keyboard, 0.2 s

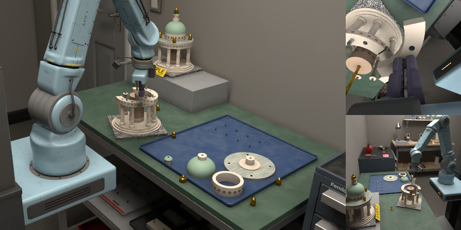R -77 543 1363, -1 100 0, -10 0 -99, 4. Camera 729, 2 42 91, 100 -5 0

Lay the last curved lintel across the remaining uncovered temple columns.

> a42 r5 w12 e15 x4
